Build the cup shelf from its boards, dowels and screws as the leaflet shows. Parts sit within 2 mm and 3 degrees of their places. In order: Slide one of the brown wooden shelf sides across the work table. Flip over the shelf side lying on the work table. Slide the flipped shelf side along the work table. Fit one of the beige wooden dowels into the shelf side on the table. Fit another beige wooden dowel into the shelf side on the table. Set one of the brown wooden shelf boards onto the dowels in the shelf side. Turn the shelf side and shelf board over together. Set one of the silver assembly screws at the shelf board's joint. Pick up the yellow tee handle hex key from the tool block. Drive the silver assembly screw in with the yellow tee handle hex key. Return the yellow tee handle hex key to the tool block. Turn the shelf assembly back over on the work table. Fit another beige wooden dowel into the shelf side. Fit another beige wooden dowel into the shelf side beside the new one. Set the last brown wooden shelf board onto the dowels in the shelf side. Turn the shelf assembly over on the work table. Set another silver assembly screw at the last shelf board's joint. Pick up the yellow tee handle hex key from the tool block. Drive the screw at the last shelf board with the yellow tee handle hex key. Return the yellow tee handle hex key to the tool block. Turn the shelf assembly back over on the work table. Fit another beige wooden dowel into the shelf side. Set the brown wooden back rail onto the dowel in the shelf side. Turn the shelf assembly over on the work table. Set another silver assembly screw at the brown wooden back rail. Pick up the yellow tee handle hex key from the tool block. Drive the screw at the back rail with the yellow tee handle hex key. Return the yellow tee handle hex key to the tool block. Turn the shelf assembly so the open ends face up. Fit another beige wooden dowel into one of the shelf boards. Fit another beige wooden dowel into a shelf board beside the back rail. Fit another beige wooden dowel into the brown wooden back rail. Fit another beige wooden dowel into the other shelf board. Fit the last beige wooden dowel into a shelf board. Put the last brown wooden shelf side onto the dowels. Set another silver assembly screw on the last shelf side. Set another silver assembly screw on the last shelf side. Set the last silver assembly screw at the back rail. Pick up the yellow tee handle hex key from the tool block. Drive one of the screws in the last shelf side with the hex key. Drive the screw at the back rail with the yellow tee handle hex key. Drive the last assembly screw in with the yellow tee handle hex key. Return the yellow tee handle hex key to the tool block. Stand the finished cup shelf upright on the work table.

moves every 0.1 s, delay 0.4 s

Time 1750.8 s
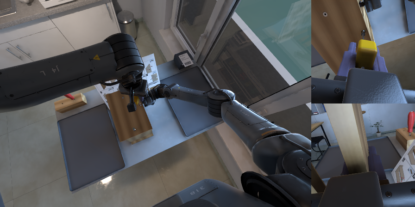C571 R462688318408499462462500592020e566628299 L482638308501600500599499485026e426546266

L501506499500503501500
L501506500500521501500e505496500
L501506500500540500500
L500506499501549499500e504490498
L500506499501552499500
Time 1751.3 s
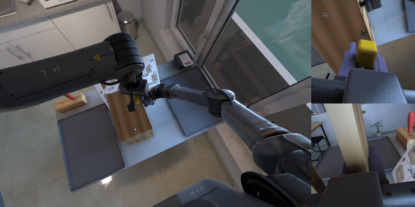C571 R462688318408500462462500592020e566628299 L482638308501600500599499485026e427546266

L500506499501552500500
L501506499501550501500e509488499
L501506500501539500500
L500506500501526500500
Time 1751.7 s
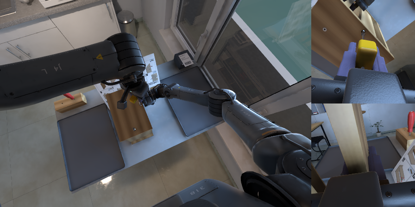C571 R462688318408500462462500592020e567628299 L482637309501600499581499441026e429541265

L500506500501520500500
L500506500501520500500
L500506500501520500500
L500506500501522500500
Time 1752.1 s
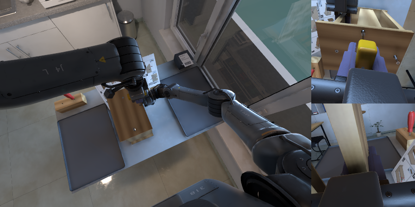C571 R462688318408500462462500592020e566628299 L483638309501600499527499404026e431537265

L501506499501533500500e508491499
L501506499501545500500
L501506499501551500500
L500506499501550500500e510489497
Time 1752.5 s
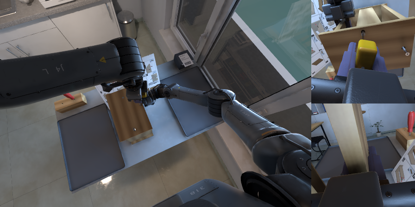C571 R462688318408500462462500592020e567628299 L483638309501600498500498400026e432535264

L500506499501539499500
L500506499501526499500
L501506499501521500500
L501506499501520500500
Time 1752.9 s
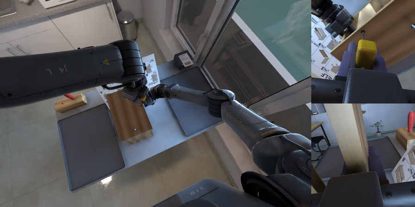C571 R462688318408500462462500592020e566628299 L483638308500600498445499416026e436531263

L501506499501520500500
L501506499501522500500e507496499
L500506499500533500500
L500506499500546499500e505498500
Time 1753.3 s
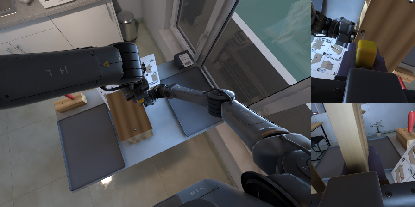C571 R462688318408500462462500592020e566628299 L483638308500600499415499447026e438527262

L500506499501552499500e502500500
L501506499501553500500e501501501
L501506499501553500500e501502502
L500506499500553499500e502501501
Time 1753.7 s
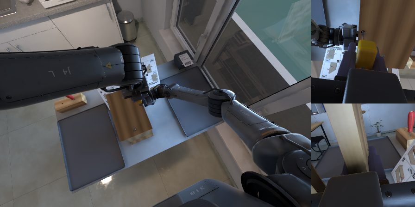C571 R462688318408500462462500592020e567628299 L483638308500600499402499479026e441525261

L500506499500552499500e499503501
L500506499500552500500e497505502
L500506499500553500500e500503502
L500506499500551499500e499503502
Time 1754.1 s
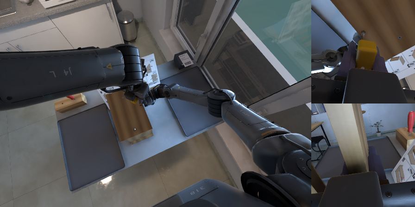C571 R462688319408500462462500592020e566628299 L483638308499600500414500552026e442524261

L500506499500539500500
L500506499500526500500
L500506499500520500500e502501501
L500506499501520500500e498505502
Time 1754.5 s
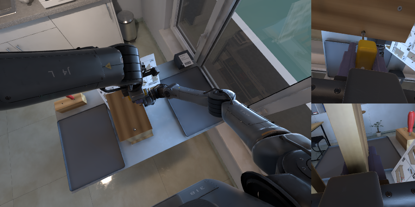C571 R462688318408500462462500592020e567628299 L482638308500600500473500596026e441524261

L500506499501520500500e497506503
L500506499500522500500
L500507499500533500500e502502502
L500507499500542500500e502502502
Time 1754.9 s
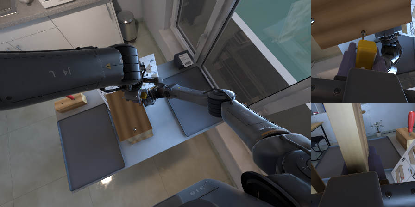C571 R462688318408500462462500592020e566628299 L482638308500600500515500599026e442524261

L500507499500531500500
hold
hold
hold
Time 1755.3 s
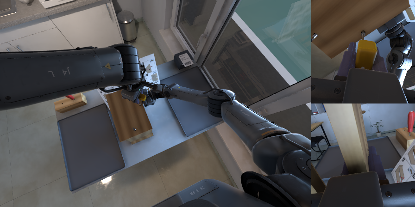C571 R462688318408500462462500592020e566628299 L482639308500600500548500588026e441524261

L500503499501501500500
L500500499501500500500
L500497499500500500500
L500494500500496500500
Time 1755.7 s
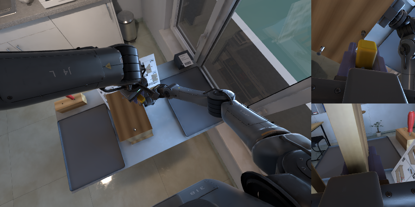C571 R462688318408500462462500592020e566628299 L482639308500600499568500573026e442524261

L500495500500477500500
L500498499499457500500
L501500500499449500500
L501501500500448501500
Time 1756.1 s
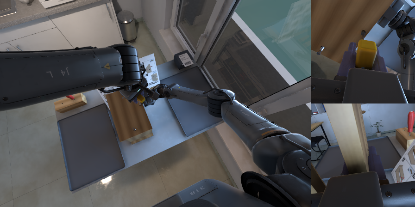C571 R462688318408500462462500592020e566628299 L482638308500600500567499574026e441523260

L501501500500448501500
L500500500500447500500
L500500500500447500500
L500500500500448500500
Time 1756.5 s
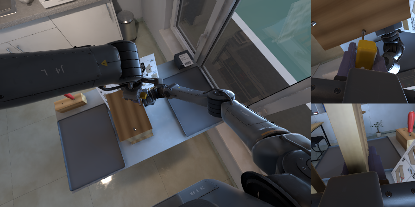C571 R462688319408500462462500592020e566628299 L482637308500600500509500600026e437527261

L501500500500448500500e494512503
L501500500500447501500
L501500500500447501500
L500500500500447500500
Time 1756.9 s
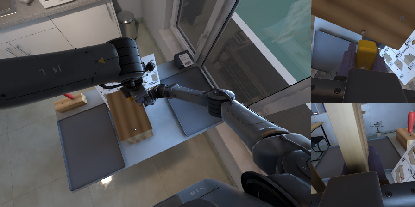C571 R462688319408499462462500592020e566628299 L483637308500600499434500575026e432534263

L500500500500447500500
L501500501500448500500e500502501
L501500501500448500500e502499500
L500500500500447500500e501500500
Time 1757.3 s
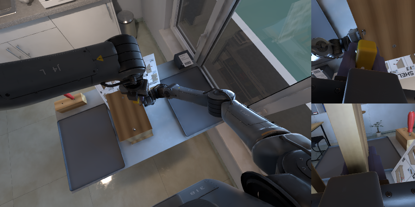C571 R462688319408499462462500592020e566628299 L483637308500600500400500503026e429540265

L500500500500447500500e500501500
L500499501500447500500e501499500
L500500500500447500500e500500500
L499500500500448500500e501499500
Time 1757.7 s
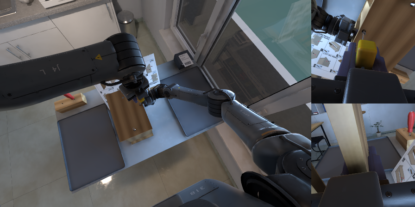C571 R462688319408499462462500592020e566628299 L483637308500600499429500430026e428542265

L499500501499447500500e500500501
L500500501499447500500e501499501
L500500500500447500500e500500500
L500500499500447500500e500499499
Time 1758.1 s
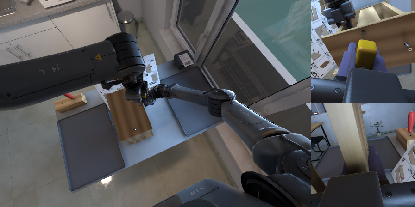C571 R461688318408499462462500592020e567628299 L483637308500600500503500400026e428542265

L500500499500447500500e500500499
L500500500500451500500
L499500500500470500500
hold
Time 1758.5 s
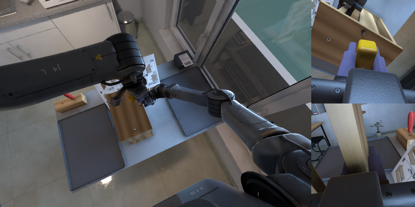C571 R462688319408499462462500592020e566628299 L483637308501600500575499434026e428543266

L500500500500499500500
hold
hold
hold
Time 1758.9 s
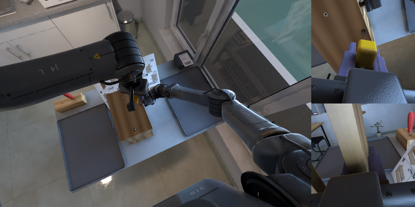C571 R461688318408499462462500592020e567628299 L482637308501600500599499485026e427544266

hold
hold
hold
hold
hold
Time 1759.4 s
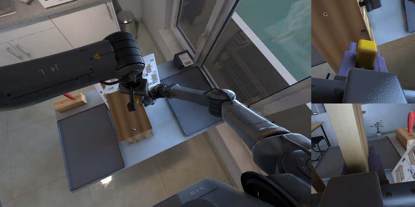C571 R462688319408499462462500592020e567628299 L482637308501600500599499485026e427544266

hold
hold
hold
hold
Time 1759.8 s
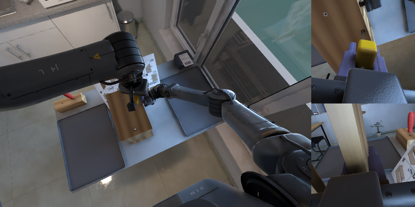C571 R462688319408499462462500592020e567628299 L482637308501600500599499485026e427544266

hold
hold
L499501500
L499502500
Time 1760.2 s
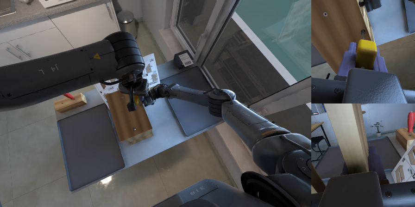C571 R462688319408499462462500592020e567628299 L482637308501600500599499485026e427544266

L500502500
L500502500
L500502500
L500503500
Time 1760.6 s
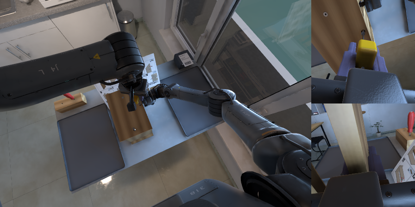C571 R462688319408499462462500592020e567628299 L482637308501600500599499485026e427544266

L500503500
hold
hold
L500504500
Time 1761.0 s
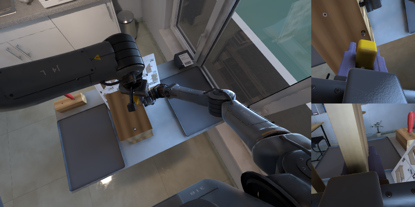C571 R462688319408499462462500592020e567628299 L482638308501600500599499485026e427545266

L499505500500503500500
L500506500500521500500e503495500
L500506500501540500500
L500506499501549500500
L500506499501550500500e507489499
L500506499501539501500
